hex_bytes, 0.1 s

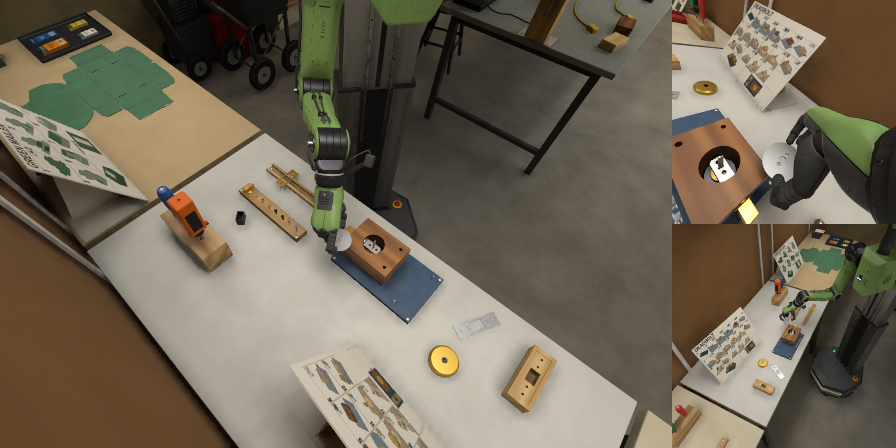R 10 692 406, 18 98 -7, -29 -2 -96, 34, tips 15 14 112, 15 80 114, 6 45 63, -10 43 56. Base. Camera 806, 0 84 54, 100 -1 0

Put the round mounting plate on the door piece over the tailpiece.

8867CE81B80D8337C5CF9800800800800800800800800800800800800800800800
